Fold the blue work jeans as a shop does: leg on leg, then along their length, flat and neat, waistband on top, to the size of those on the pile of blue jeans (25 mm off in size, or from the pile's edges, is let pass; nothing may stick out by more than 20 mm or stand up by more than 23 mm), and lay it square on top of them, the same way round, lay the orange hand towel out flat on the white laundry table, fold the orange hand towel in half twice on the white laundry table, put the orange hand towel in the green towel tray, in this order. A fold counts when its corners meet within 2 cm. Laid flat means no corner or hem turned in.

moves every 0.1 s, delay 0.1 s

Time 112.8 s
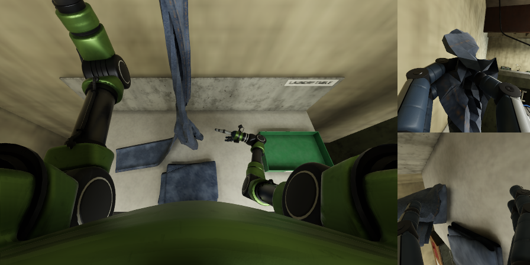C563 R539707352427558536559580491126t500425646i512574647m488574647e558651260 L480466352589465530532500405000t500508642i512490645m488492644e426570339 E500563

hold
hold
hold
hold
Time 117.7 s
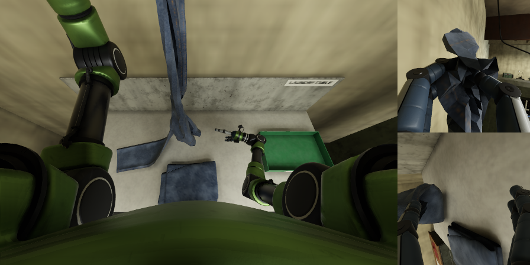C563 R539707352427558536559580491126t500425646i512574647m488574647e558651260 L480452350585458531535500406000t500508642i512490645m488492644e427560340 E500563

L501469494502499495500
L501470494502498495500
L501470493502498495500
L501470493502498495500
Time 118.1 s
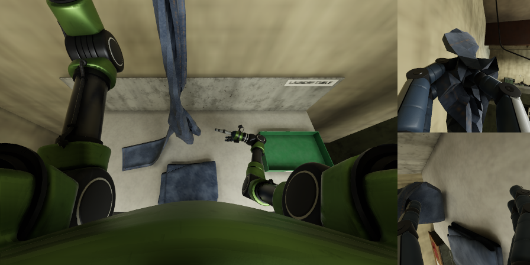C563 R539707352427558536559580491126t500425646i512574647m488574647e558651260 L480442349582453532536500407000t500508642i512490645m488492644e428553340 E500563

L502470493502499495500
L502473495502499496500
L502477495502499496500
L501482496
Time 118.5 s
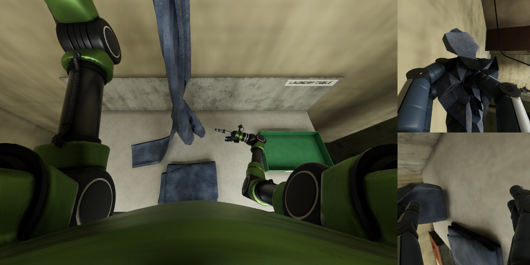C563 R539707352427558536559580491126t500425646i512574647m488574647e558651260 L480433347580449532538500407000t500508642i512490645m488492644e429547339 E500563

L501486496501499497500
hold
hold
L500497497
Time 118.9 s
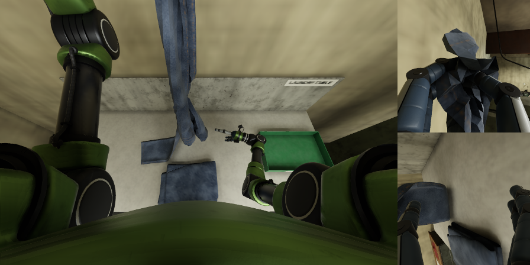C563 R539707352427558536559580491126t500425646i512574647m488574647e557651260 L480428347578446532539500408000t500508642i512490645m488492644e430543339 E500563

hold
hold
hold
hold
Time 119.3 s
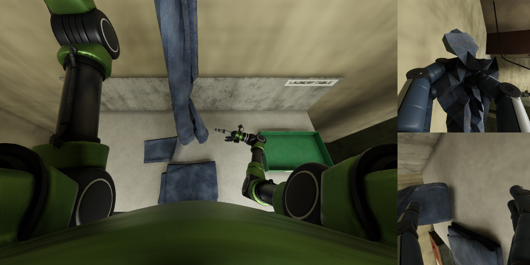C563 R539707352427558536559580491126t500425646i512574647m488574647e557651260 L480428347578446532539500408000t500508642i512490645m488492644e430543339 E500563

L501498496
L501498495
hold
hold
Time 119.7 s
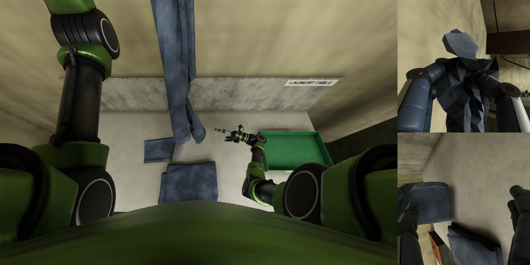C563 R539707352427558536559580491126t500425646i512574647m488574647e558651260 L480428347578446532539500408000t500508642i512490645m488492644e430543339 E500563

hold
hold
hold
hold
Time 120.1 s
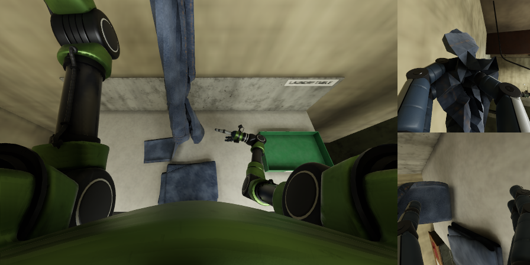C563 R539707352427558536559580491126t500425646i512574647m488574647e557651260 L480428346578446532539500408000t500508642i512490645m488492644e430543339 E500563

hold
hold
hold
hold
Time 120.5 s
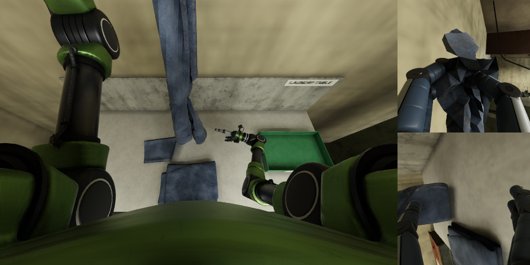C563 R539707352427558536559580491126t500425646i512574647m488574647e557651260 L480428346578446532539500408000t500508642i512490645m488492644e430543339 E500563

hold
hold
hold
hold
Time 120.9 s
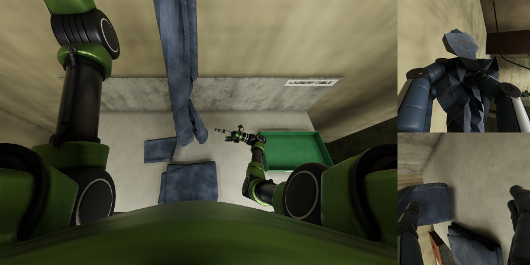C563 R539707352427558536559580491126t500425646i512574647m488574647e557651260 L480428346578446532539500408000t500508642i512490645m488492644e430543339 E500563

hold
hold
hold
hold
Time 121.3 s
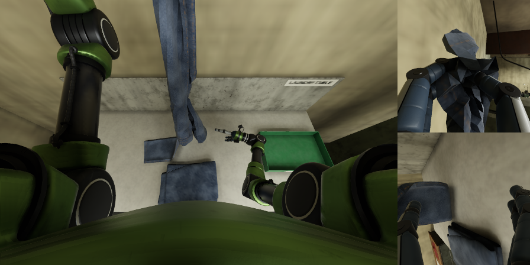C563 R539707352427558536559580491126t500425646i512574647m488574647e557651260 L480428346578446532539500408000t500508642i512490645m488492644e430543339 E500563

hold
hold
hold
hold
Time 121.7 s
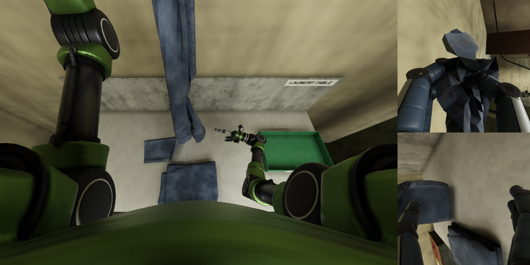C563 R539707352427558536559580491126t500425646i512574647m488574647e557651260 L480428346578446532539500408000t500508642i512490645m488492644e430543339 E500563

hold
hold
hold
hold
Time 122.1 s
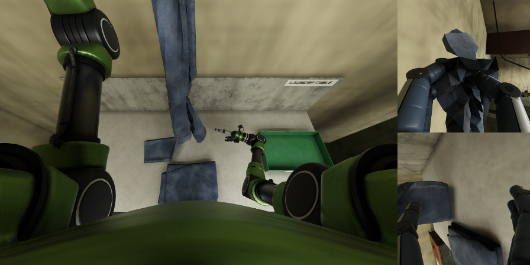C563 R539707352427558536559580491126t500425646i512574647m488574647e557651260 L480428346578446532539500408000t500508642i512490645m488492644e430543339 E500563

hold
hold
hold
hold
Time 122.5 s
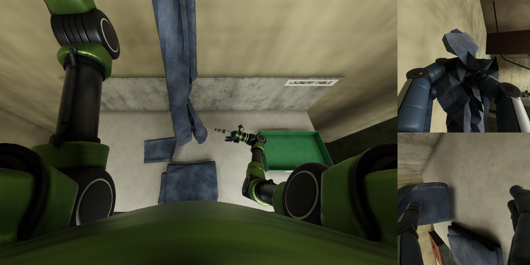C563 R539707352427558536559580491126t500425646i512574647m488574647e557651260 L480428346578446532539500408000t500508642i512490645m488492644e430543339 E500563

hold
hold
hold
hold
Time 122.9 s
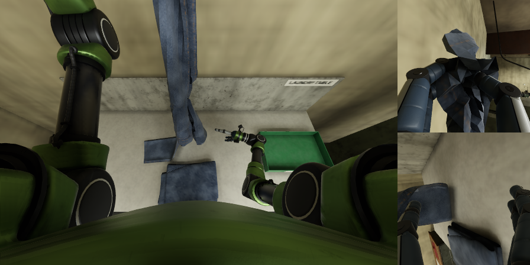C563 R539707352427558536559580491126t500425646i512574647m488574647e557651260 L480428346578446532539500408000t500508642i512490645m488492644e430543339 E500563

hold
hold
hold
hold
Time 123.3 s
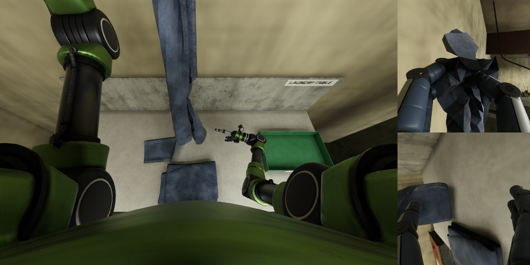C563 R539707352427558536559580491126t500425646i512574647m488574647e557651260 L480428346578446532539500408000t500508642i512490645m488492644e430543339 E500563

hold
hold
hold
hold
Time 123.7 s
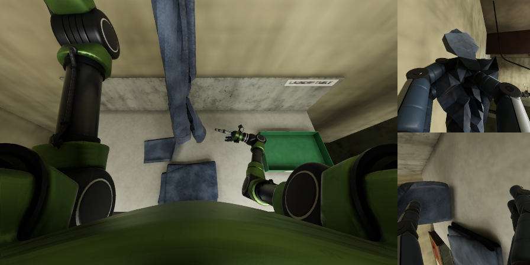C563 R539707352427558536559580491126t500425646i512574647m488574647e557651260 L480428346578446532539500408000t500508642i512490645m488492644e430543339 E500563

hold
hold
hold
hold
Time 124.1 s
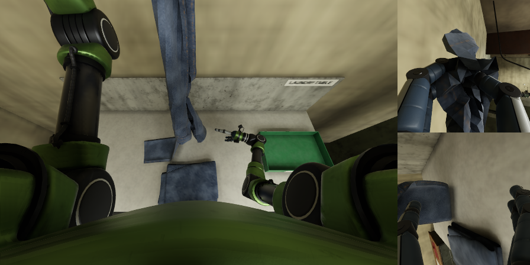C563 R539707352427558536559580491126t500425646i512574647m488574647e557651260 L480428346578446532539500408000t500508642i512490645m488492644e430543339 E500563

hold
hold
hold
hold
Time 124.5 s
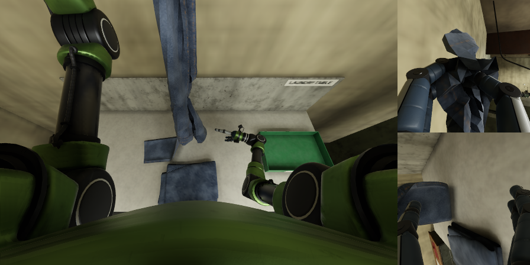C563 R539707352427558536559580491126t500425646i512574647m488574647e557651260 L480428346578446532539500408000t500508642i512490645m488492644e430543339 E500563

hold
hold
hold
hold
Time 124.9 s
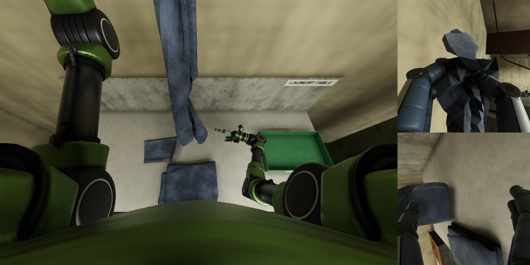C563 R539707352427558536559580491126t500425646i512574647m488574647e557651260 L480428346578446532539500408000t500508642i512490645m488492644e430543339 E500563

hold
hold
hold
hold
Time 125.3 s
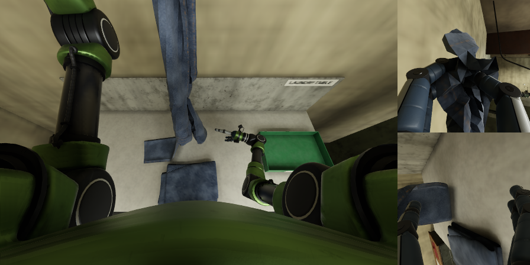C563 R539707352427558536559580491126t500425646i512574647m488574647e557651260 L480428346578446532539500408000t500508642i512490645m488492644e430543339 E500563

hold
hold
hold
hold
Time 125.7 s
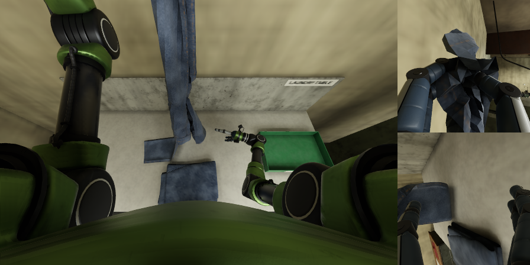C563 R539707352427558536559580491126t500425646i512574647m488574647e557651260 L480428346578446532539500408000t500508642i512490645m488492644e430543339 E500563

hold
hold
hold
hold
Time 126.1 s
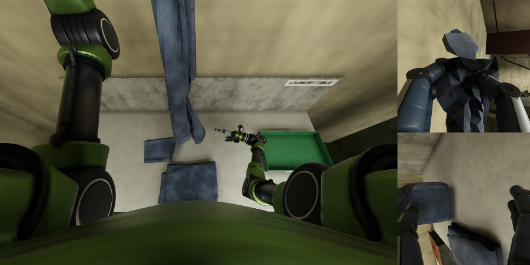C563 R539707352427558536559580491126t500425646i512574647m488574647e557651260 L480428346578446532539500408000t500508642i512490645m488492644e430543339 E500563

hold
hold
hold
hold
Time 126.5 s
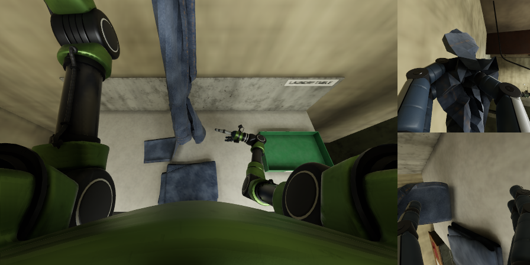C563 R539707352427558536559580491126t500425646i512574647m488574647e557651260 L480428346578446532539500408000t500508642i512490645m488492644e430543339 E500563

hold
R499496495502499500500
R498492490505500499500
R496486484508500499500
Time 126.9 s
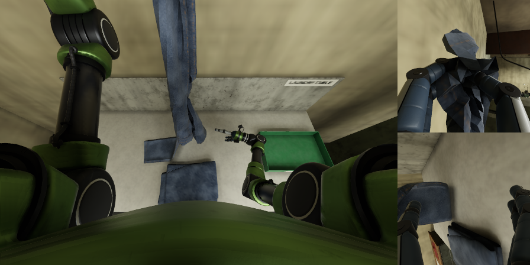C563 R539707352427558536559580491126t500425646i512574647m488574647e557651259 L480428346578446532539500408000t500508642i512490645m488492644e430543339 E500563

R495481478511500499500
R495475472515500498500
R494471467518501498500
R493469464520501498500
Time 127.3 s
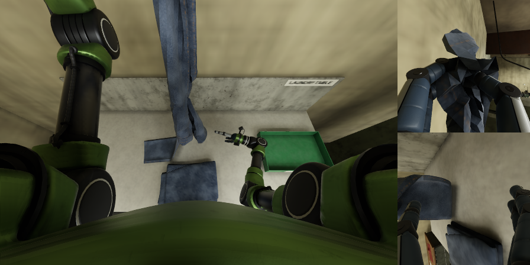C563 R537701346428555542560580500126t500425646i512574647m488574647e553652250 L480428346578446532539500408000t500508642i512490645m488492644e430543339 E500563

R492469463520501498500
R492468463520501498500
R491468463521500498500
R490468464521500498500
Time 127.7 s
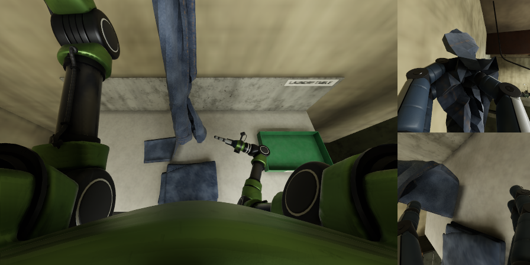C563 R535691335430546554563576516126t500425646i512574647m488574647e546651236 L480428346578446532539500408000t500508642i512490645m488492644e430543339 E500563

R490470465521500498500
R489470466520500498500
R488472469520501498500
R489478477515501498500
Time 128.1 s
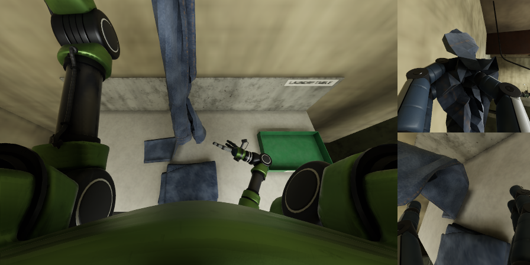C563 R532681324432535564565568533126t500425646i512574647m488574647e538648224 L480428346578446532539500408000t500508642i512490645m488492644e430543339 E500563

hold
hold
hold
hold
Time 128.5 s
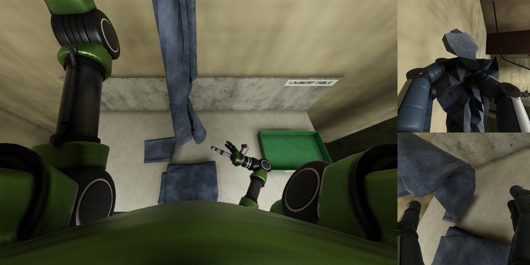C563 R529676319433528569567562541126t500425646i512574647m488574647e534646218 L480428347578446532539500408000t500508642i512490645m488492644e430543339 E500563

hold
hold
hold
hold
